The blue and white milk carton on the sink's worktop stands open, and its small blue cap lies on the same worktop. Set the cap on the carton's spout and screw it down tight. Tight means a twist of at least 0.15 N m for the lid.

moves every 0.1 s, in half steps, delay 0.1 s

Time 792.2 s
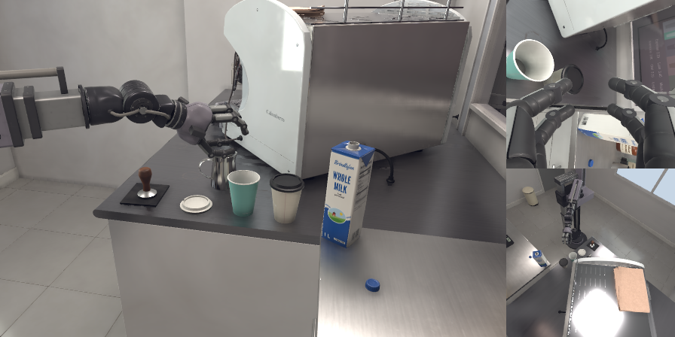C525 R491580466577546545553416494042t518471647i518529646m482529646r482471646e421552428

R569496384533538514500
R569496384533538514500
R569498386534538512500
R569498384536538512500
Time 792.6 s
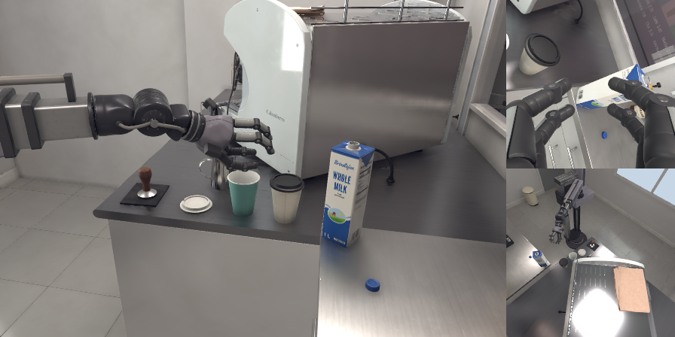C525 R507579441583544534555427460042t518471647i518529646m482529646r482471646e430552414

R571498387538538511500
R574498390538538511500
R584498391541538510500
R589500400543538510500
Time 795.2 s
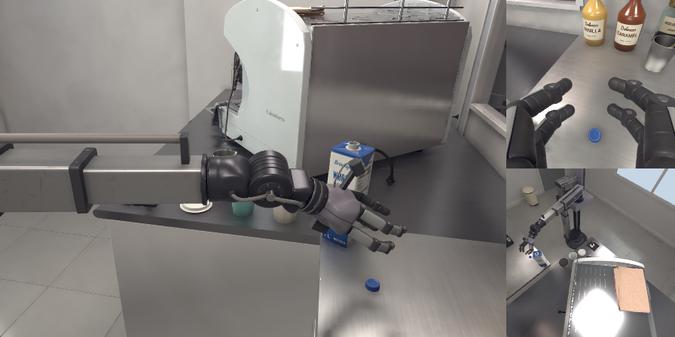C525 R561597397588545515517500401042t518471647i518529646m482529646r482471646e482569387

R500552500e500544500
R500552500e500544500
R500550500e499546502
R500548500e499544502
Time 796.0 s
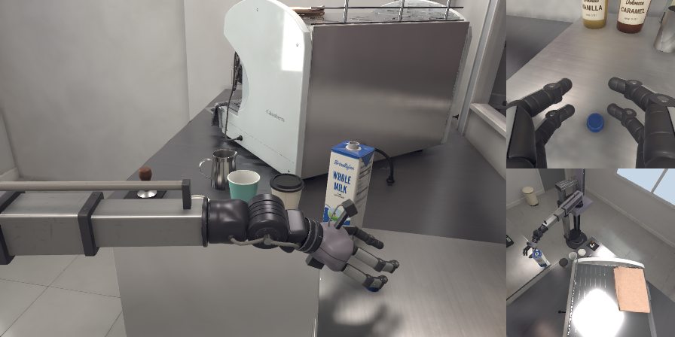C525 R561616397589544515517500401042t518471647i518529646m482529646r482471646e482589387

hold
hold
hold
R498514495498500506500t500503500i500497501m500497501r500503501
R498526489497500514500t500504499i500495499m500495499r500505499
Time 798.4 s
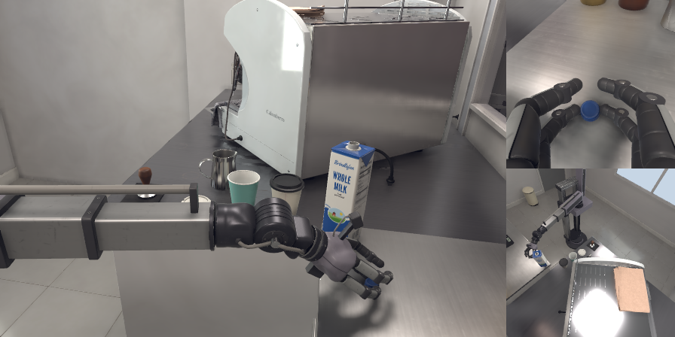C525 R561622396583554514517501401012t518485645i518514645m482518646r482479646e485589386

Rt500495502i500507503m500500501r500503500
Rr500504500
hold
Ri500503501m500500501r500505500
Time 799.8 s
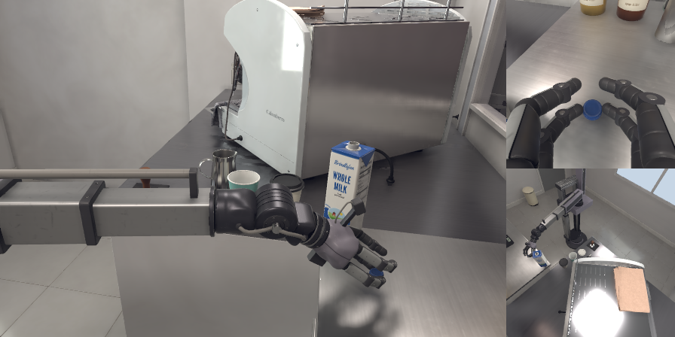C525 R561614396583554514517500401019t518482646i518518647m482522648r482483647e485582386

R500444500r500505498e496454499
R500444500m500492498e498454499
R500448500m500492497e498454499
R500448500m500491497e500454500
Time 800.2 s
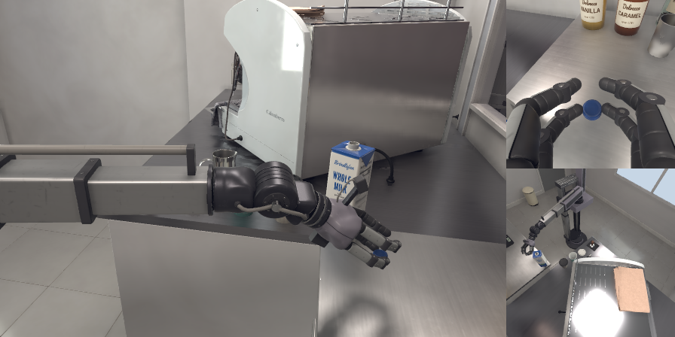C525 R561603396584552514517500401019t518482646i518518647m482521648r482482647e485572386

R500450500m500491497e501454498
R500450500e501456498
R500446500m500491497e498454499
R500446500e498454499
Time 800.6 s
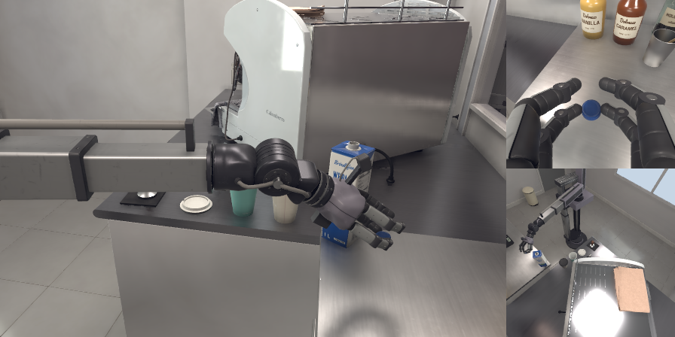C525 R561593396584553514517500401019t518482646i518518647m482520647r482481647e485562386

R500450500m500491497r500507497e500454500
R500448500m500490497e500454500
R500448500r500508497e498456499
R500448500e500454500
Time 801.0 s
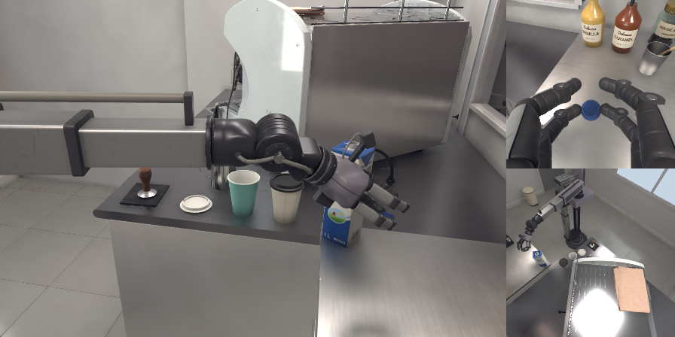C525 R561583396584552514517500401019t518482646i518518647m482519647r482480647e485552386

R500448500e500454500
R500450500m500490497r500509497e501454498
R500450500e501456498
R500454500r500510497e503454499
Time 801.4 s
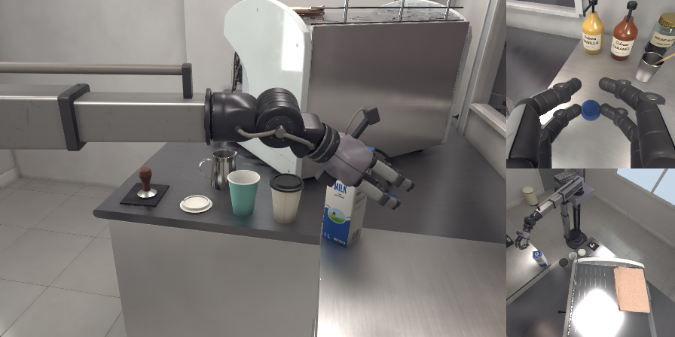C525 R561573396584553514517500401019t518482646i518518647m482519647r482480647e485542386

R500462500e504456499
R500474500e504470499
R500486500m500489497e502484501
Rr500511497
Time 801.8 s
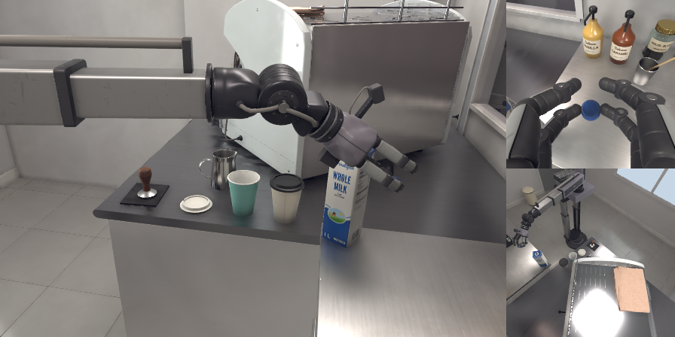C525 R561566396583554514517500401019t518482646i518518647m482519647r482480647e485533386

Rm500489496
hold
Rr500512497
hold
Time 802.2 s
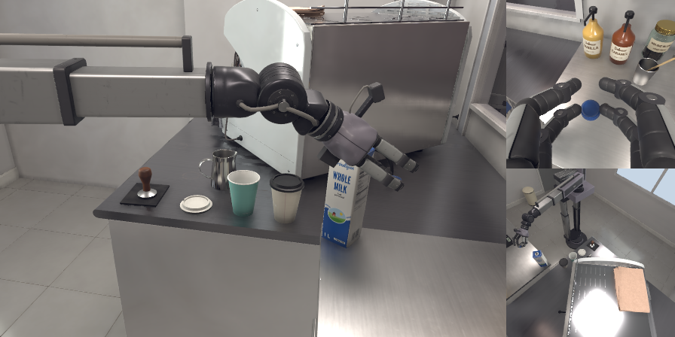C525 R561566396583554514517500401019t518482646i518518647m482518647r482480647e485533386

R501498504501494498500
R498492512501484496500m500489496r500513496
R494488523502470494500
R492484535503456491500r500513495
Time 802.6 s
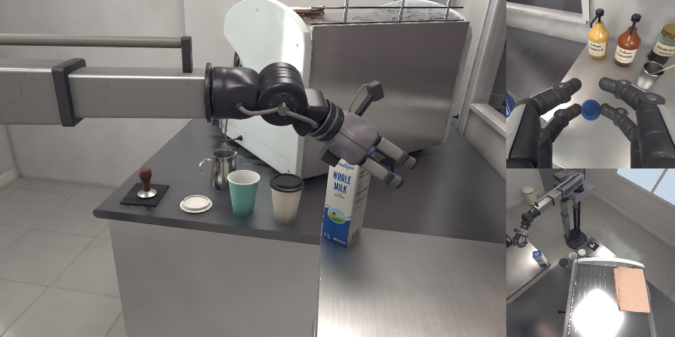C525 R561565398583552520524500403019t518482646i518518647m482519647r482481647e485533385

R492482542503448491500
R494482542505444491500r500513495
R495484545504442493500m500488496r500513495
R495486545504442495500
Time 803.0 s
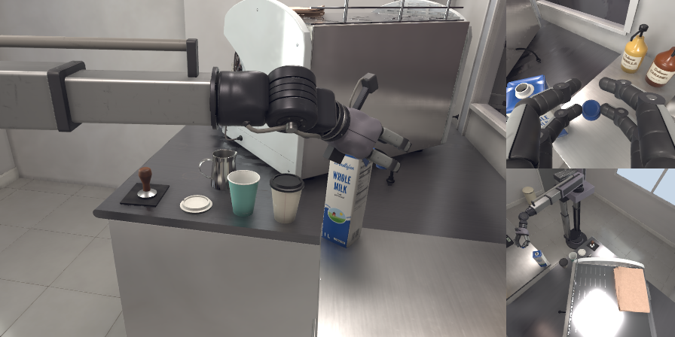C525 R559562407573547550557500418020t518482646i518518647m482519647r482481647e488533377

R495490545503442497500m500487496
R495492545504442499500r500513495
R497496546503442499500
R497498546500442500500m500486495
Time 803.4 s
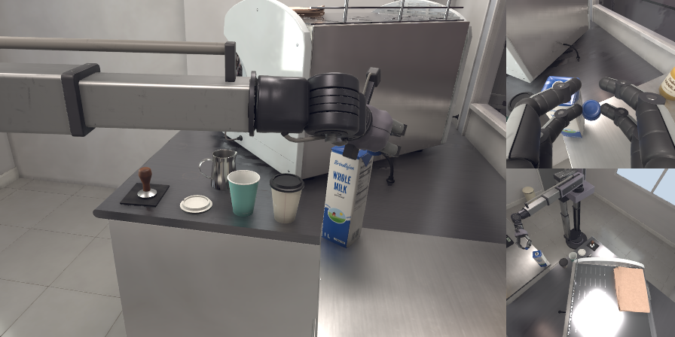C525 R557560417547544577585500447020t518482646i518518647m482519647r482482647e501533372

R497500546500442500500
R496502547499442502500
R496504547497444501500m500485495
R498506548497444501500r500513495
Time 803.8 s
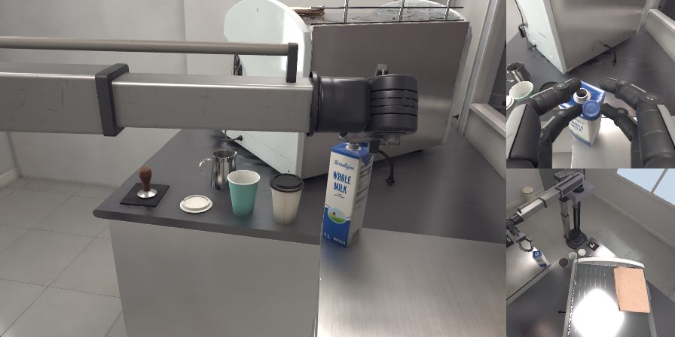C525 R555560427513544589599499486020t518482646i518518647m482519647r482482647e520533372

R498506544497448501500
R498504537497454501500
R498504529497466501500m500485495r500514495
R499502523498476499500
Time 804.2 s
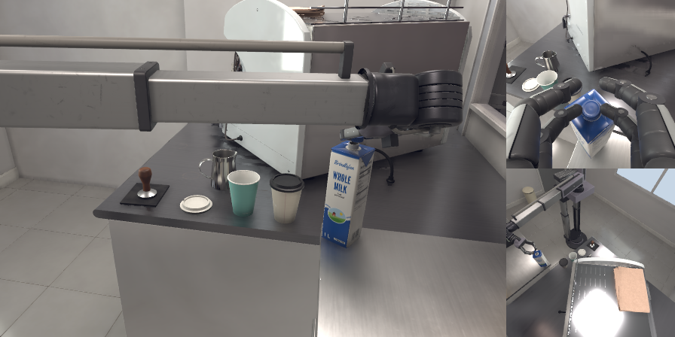C525 R553561436481545587598500521020t518482646i518518647m482519647r482481646e538533381

R498502512498484499500m500484494
hold
hold
hold
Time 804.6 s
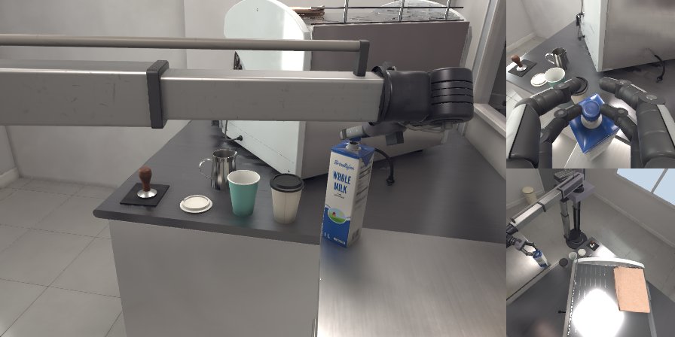C525 R553561438473546585595500530020t518482646i518518647m482519647r482481647e544533385

R500504500498500499500m500484494
R500508500494500498500m500483494
R500510500494500498500
R500512500494500498500
R499512502494500498500r500515495
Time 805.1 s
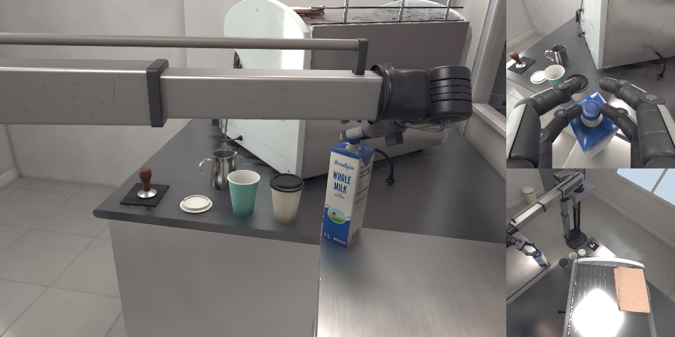C525 R553563438474549583595500530020t518482646i518518647m482519647r482481647e544533386

R499512502494500498500
R499508502m500483494
R499506502496502501500
R500506500496506501500
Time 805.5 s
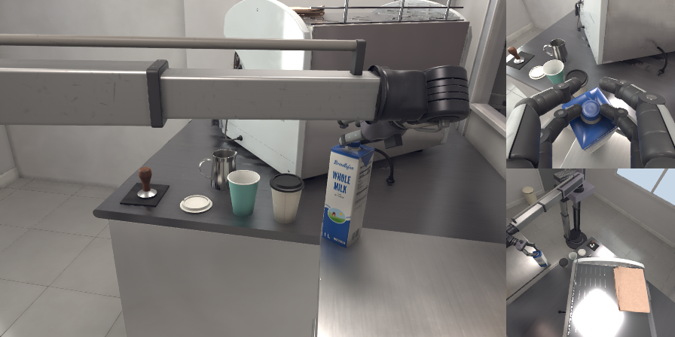C525 R553565438474552581595500530020t518482646i518518647m482519647r482481647e544533387

R500504500498510499500m500482494
R498502499498518499500
R497502501500524500500r500515495
R497502501500532500500
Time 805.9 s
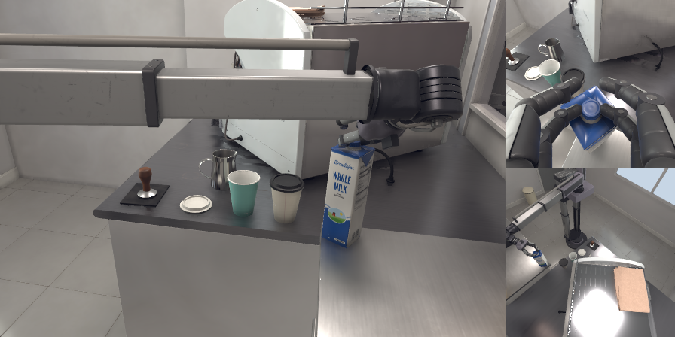C525 R553566438480553582597500523020t518482646i518518647m482519647r482482646e540533387

R497502501500538500500m500482493
R496500501500540500500m500482493
R497500501500540500500
R497502501500540500500m500481493r500516495
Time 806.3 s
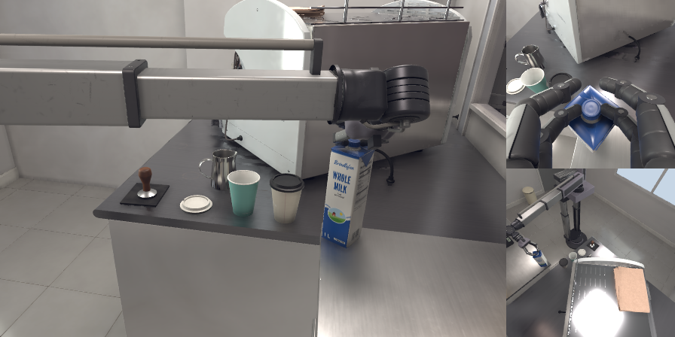C525 R553566438501553585600500499020t518482646i518518647m482519647r482482646e527533385

R497502501500540500500
R497502501500540500500
R497502501500540500500
R497500501500542500500
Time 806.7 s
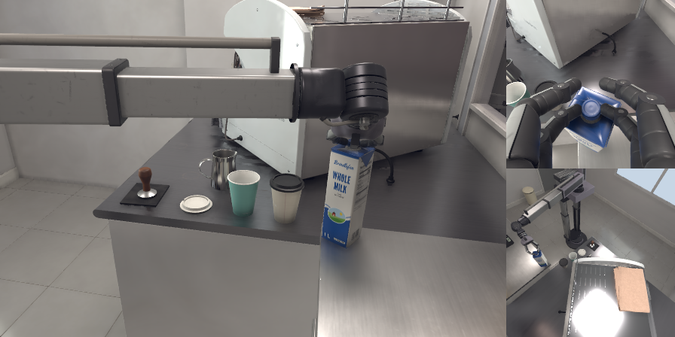C525 R553566438525553581596500471020t518482646i518518647m482519647r482482646e513533387

R497500501500542500500
R497502501500542500500
R497502503499540502500r500516495
R499502502499540502500m500481492
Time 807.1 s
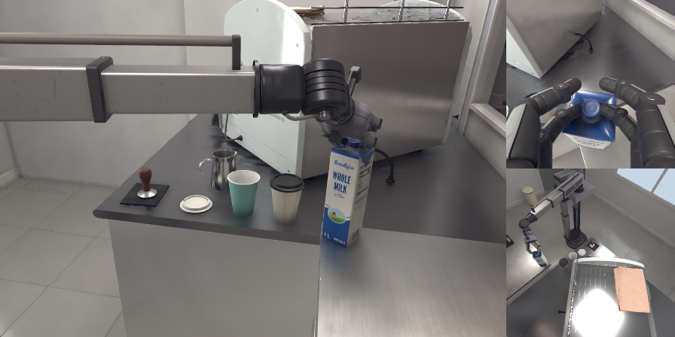C525 R554566438547553570583500445020t518482646i518518647m482519647r482482647e500533393

R499502502500540500500m500480492
R499502504500542500500
R499500504500542500500
R499500504500540500500
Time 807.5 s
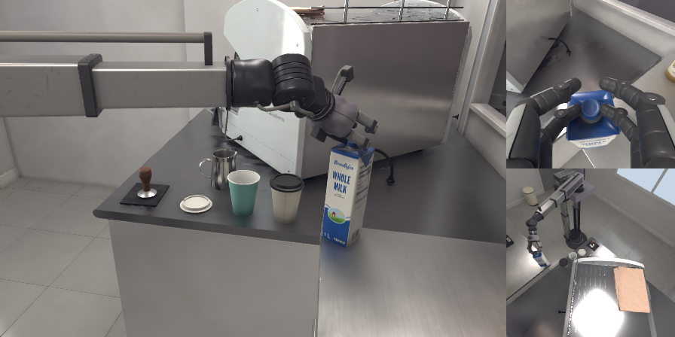C525 R554566438564554554565500424020t518482646i518518647m482518646r482481647e490533401

R499502502500540500500
R499502504500540500500
R499502504500540500500r500517494
R499502504500540500500
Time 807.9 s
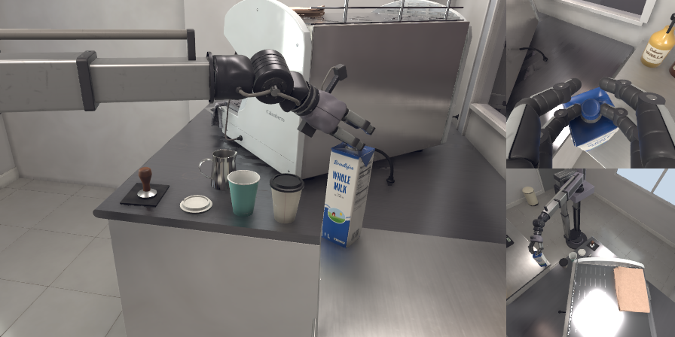C525 R554566438577554534541500409020t518482646i518518647m482518646r482481647e482533412

R501502504500542500500
R501502504500542500500
R501502504500540500500
R501502503500540500500
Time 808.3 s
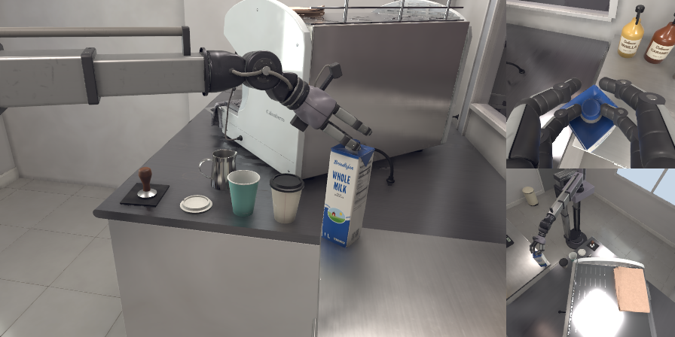C525 R554566438583554511513500401020t518482646i518518647m482518646r482481647e479533424

R501502503500542500500
R501502503500542500500r500518494
R501500503500542500500
R501500503500542500500
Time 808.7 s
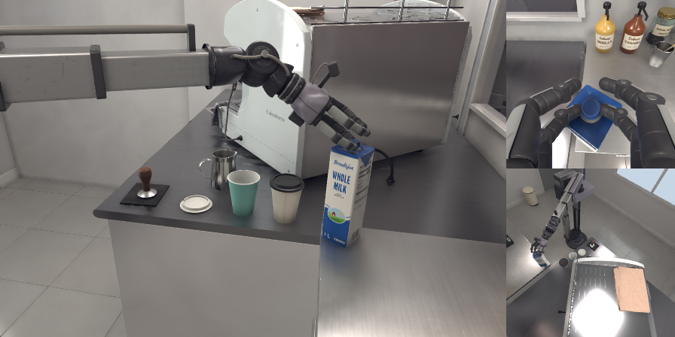C525 R554566437583554487485500401020t518482646i518518647m482518646r482481647e479533436

R501500503500542500500
R501502503500540500500
R503502503500540500500r500518493
R503502503500542500500
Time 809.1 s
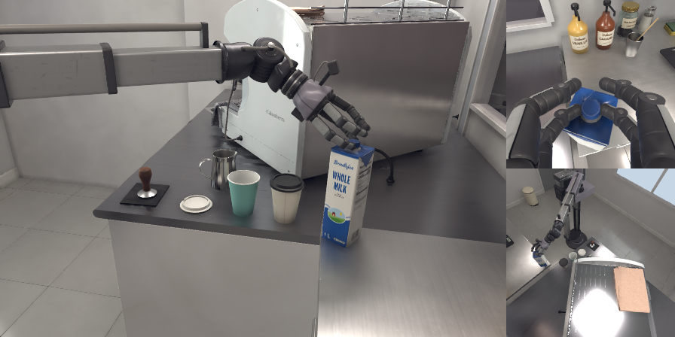C525 R554566437576554464458500409020t518482646i518518647m482518646r482481647e484533449

R501502503500540500500
R502500501500534500500m500480492r500518493
R502500501500528500500t500497500i500503500m500483493r500515494
Rt500491500i500509500m500489494r500509495
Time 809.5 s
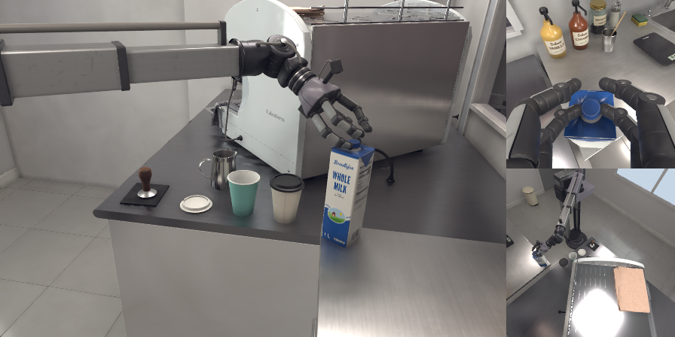C525 R554566437564554446435500424020t518482646i518518647m482518646r482481647e492533459

R500502500500506500500m500491495r500507495
R500500500m500493495r500505496
Rm500494497r500504497
Rm500496498r500503498
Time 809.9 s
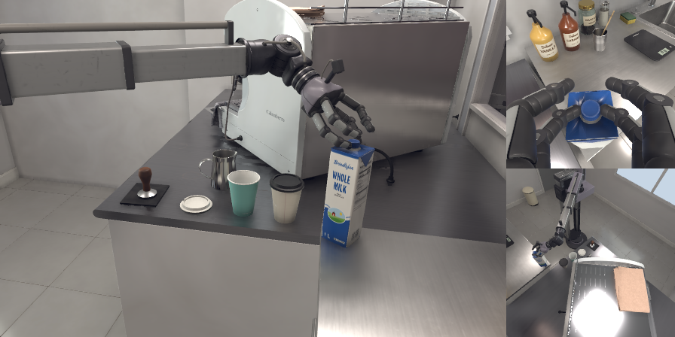C525 R554566437560554441430500429036t518473647i518526647m482519645r482480645e494533462

Rm500497498r500502499
Rm500498499r500501500
Rm500500499r500500501
Rm500501500r500499501
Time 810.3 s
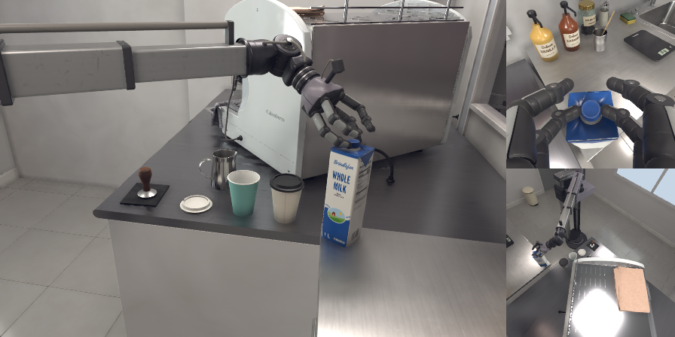C525 R554566437560554441430500429037t518473646i518527647m482520644r482480644e494533462

Rm500502501r500498501
Rm500502501r500495501
Rm500504502r500495501
Rm500505502r500496501
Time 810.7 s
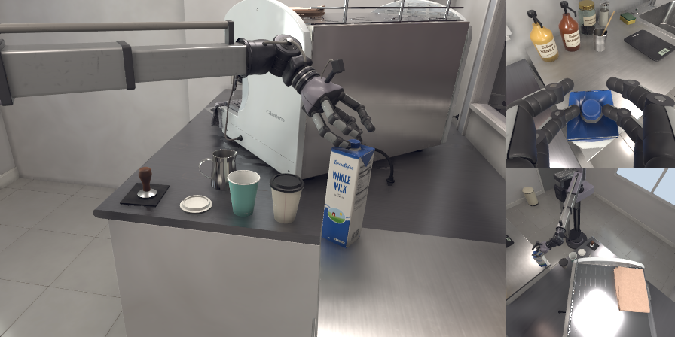C525 R554566437560554441430500429037t518473646i518527647m482522645r482477645e494533462

Rm500504501
hold
hold
R501496498498486499500
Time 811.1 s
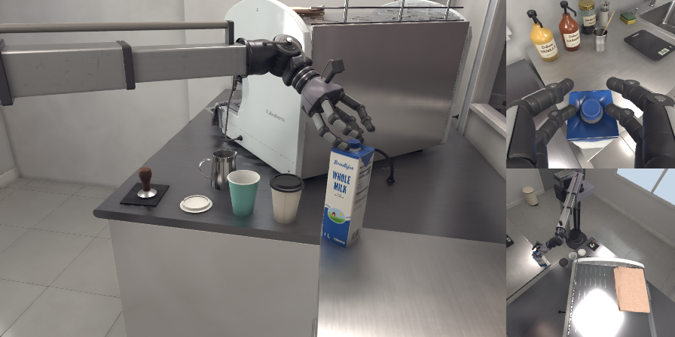C525 R554566437560554441430500429037t518473646i518527647m482527647r482474646e494533462

R499492496497472497500
R498490495498454495500
R497488497498440495500
R497488497498432495500
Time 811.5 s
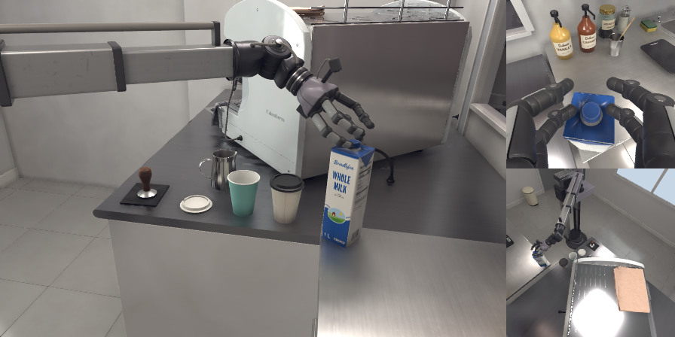C525 R554565437574551456449500414037t518473646i518527647m482527647r482474646e488533455

R497490497499432496500
R497492497499434496500
R499494497501438496500
R501494496501444498500
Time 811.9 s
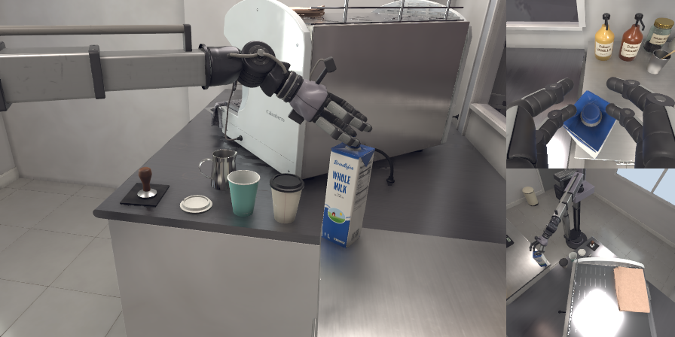C525 R554563437587549495494500400038t518473646i518527647m482527647r482473646e477533435

R502496494501448498500
R502496494501450498500
R501498496501452498500
R501500498500450500500
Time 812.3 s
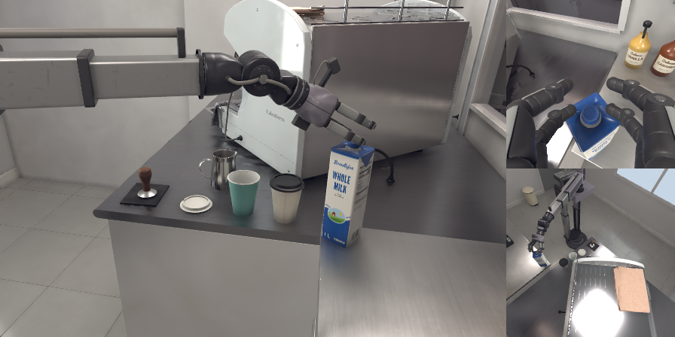C525 R554562438584547527530500405038t518473646i518527647m482527647r482473646e478533417

R503500499500446500500
R503498497500440500500
R503498497500434500500
R504500499500430500500
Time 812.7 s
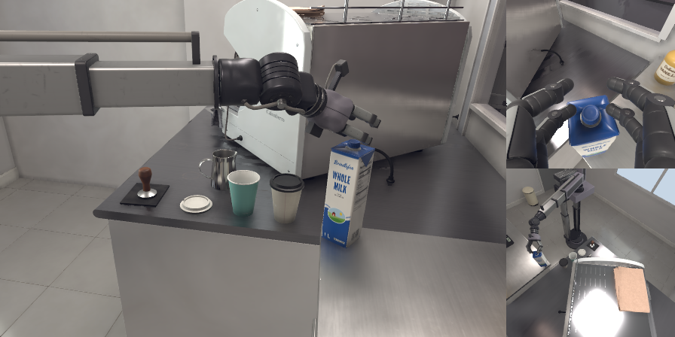C525 R554562438567548557565500424038t518473646i518527647m482527647r482473646e486533402

R504500499499430502500
R504502499499430502500
R503504499499430502500t500503500i500496500m500497500r500503500
R504506499499430502500t500505500i500495500m500495500r500505500
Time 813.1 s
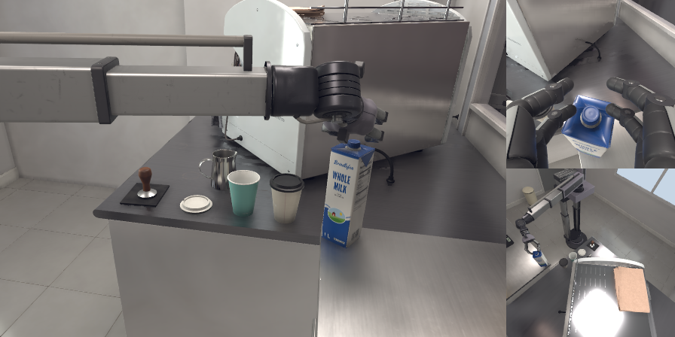C525 R553562438532548582593499464037t518473646i518527647m482527647r482474646e506533388

R504506499497434501500
R504504501497442501500t500503499i500495499m500495499r500505499
R502504501497454501500t500501500i500499500m500499500r500501500
R502504501497466501500t500503499i500495499m500496499r500504499
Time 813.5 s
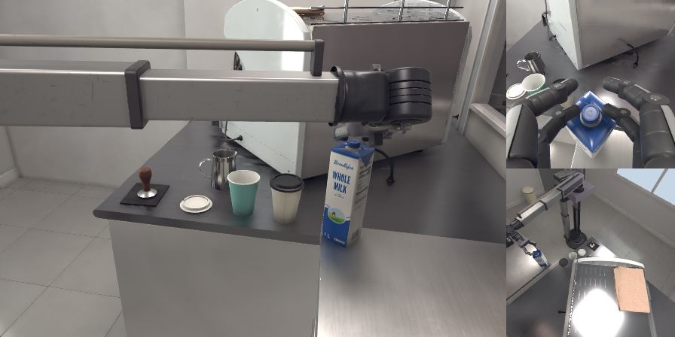C525 R553563438495549587600499506026t518478646i518521646m482521646r482479646e529533384

R500504500497478501500t500499500i500501500m500501500r500499500
Rt500499501r500499501
Rt500499501r500498501
hold
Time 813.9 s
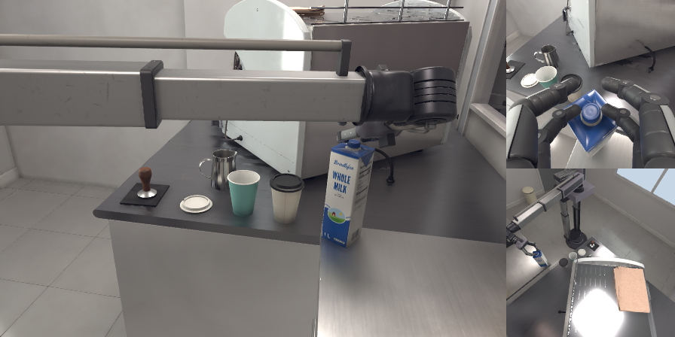C525 R553564438483550585598500520027t518478646i518521646m482521646r482479646e538533385

Rm500500501
hold
R499500502
R499500504t500504500i500497500m500497500r500504500
Rt500505500i500496501m500494500r500505500
Rt500505500r500505500
Rt500504500i500495500m500499500r500504500
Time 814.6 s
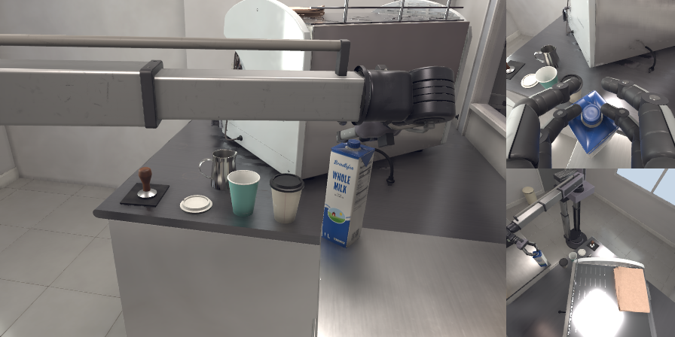C525 R553564439483550585598500519022t518482647i518520647m482520647r482481647e538533385

Rt500503499i500495498m500493498r500506498
Rt500508496i500487494m500485494r500514494
Rt500512494i500482491m500478490r500520490
Rt500508496i500487494m500481491r500517492
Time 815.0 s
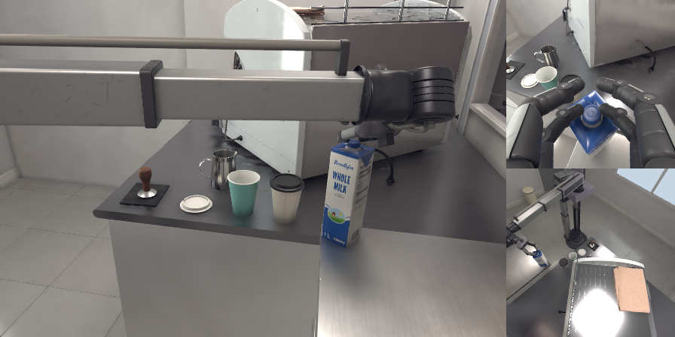C525 R553564439483550585598500519008t518488645i518512645m482517647r482484646e538533385

Rt500505499i500493498m500482493r500516494
Rt500498502i500503503m500492498r500506499
Rt500495503i500507504m500497500r500502500
Rt500493503i500509504m500500501r500498502
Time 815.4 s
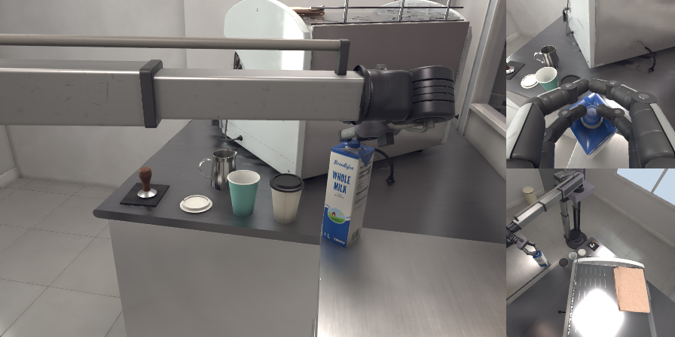C525 R553563439483550585598500519000t518492644i518506643m482514646r482487645e538533385

R504506499497500501500t500495502
R506508500496502501500m500500501r500497502
R504508501496508501500
R504508501496516501500
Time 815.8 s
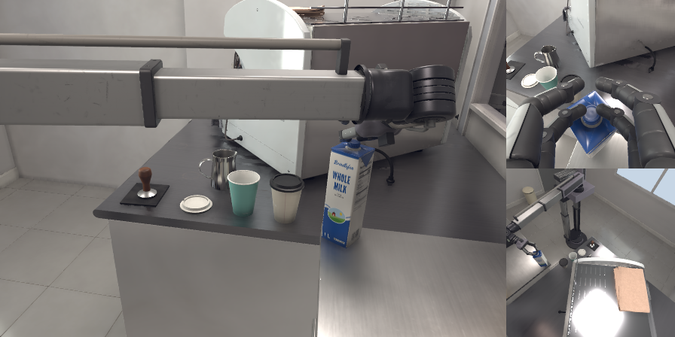C525 R553563439484550585598500519012t518486647i518514646m482514646r482487646e538533386

R502508501497528501500m500501501r500497501
R502510501498536499500
R500510500498540499500m500502501
R502508501497538501500
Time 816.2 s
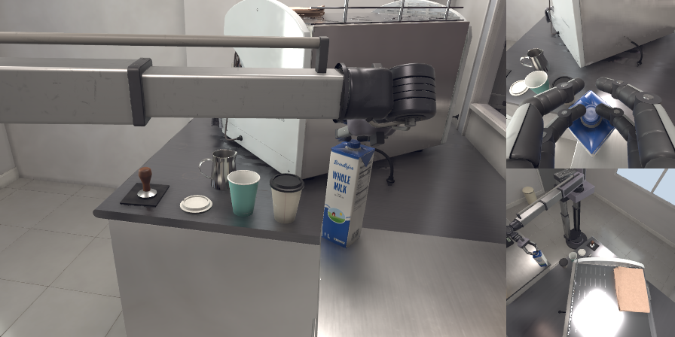C525 R553563439499551586600500502012t518486647i518514646m482514646r482486646e530533385

R502508501497538501500m500502501
R502508501497540501500r500496502
R500508500499540502500
R502508501499540502500
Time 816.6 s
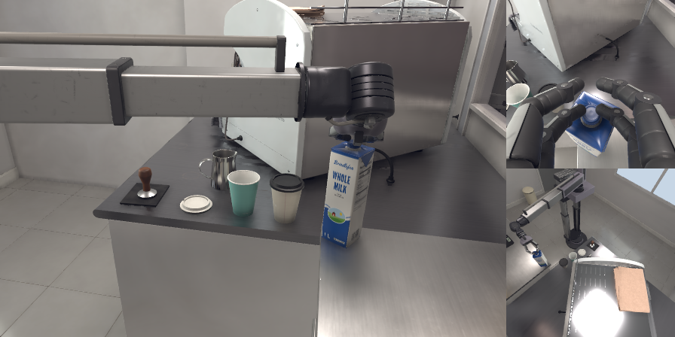C525 R553564439522551583597499475012t518486647i518514646m482514646r482486646e515533387

R502508501499540502500m500502501
R502508501499540502500r500496502
R502510501499540502500
R502510501497538501500m500503502r500496502
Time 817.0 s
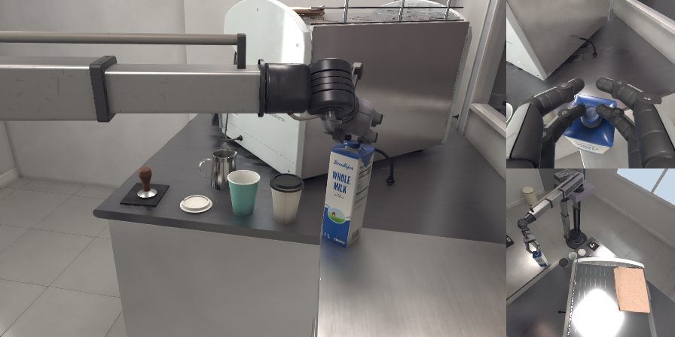C525 R554564439544551574586500449012t518486647i518514646m482514646r482486646e502533391

R500508500497538501500
R501508503497538501500
R503510503499538504500m500504502r500495502
R501510503499540504500
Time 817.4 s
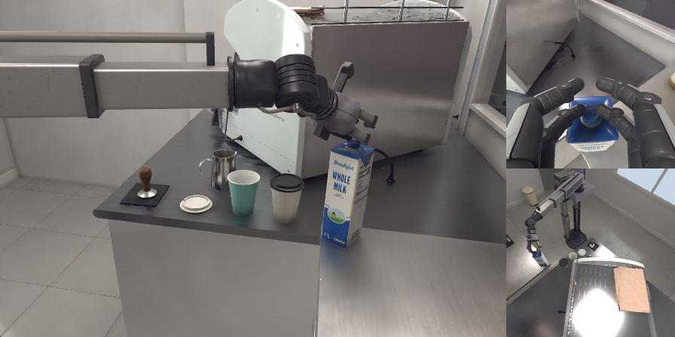C525 R554564438563550559569499428012t518486647i518514646m482514646r482486647e491533399

R501510503499540504500
R503510503499538504500
R503510503499538504500m500505502
R503510503499538504500
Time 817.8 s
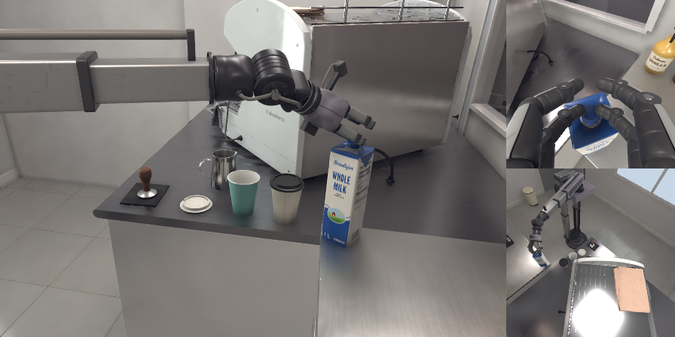C525 R554564438577551540546500411012t518486647i518514646m482513646r482485647e483533409

R502510505501538504500m500506502
R502510505501538504500
R501508503501532504500m500506502
R501508503501526504500
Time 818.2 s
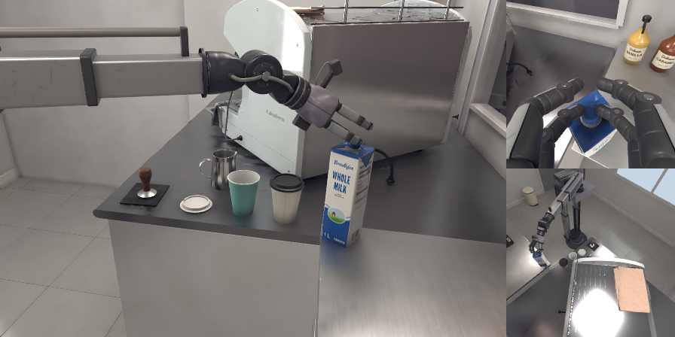C525 R555564438584550518521500402012t518486647i518514646m482513646r482485647e479533420

R503508499501516503500m500506503
hold
R502508501
hold
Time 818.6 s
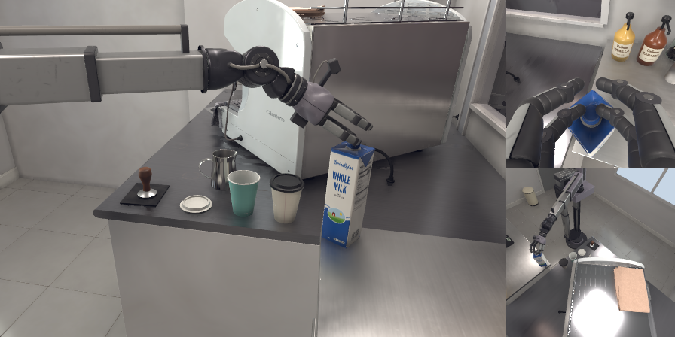C525 R554564438586551508510499401012t518486647i518514646m482514646r482485647e478533425

Rr500496501
R503510499501502503500m500507502
R502510501501510503500
R502510501501518504500
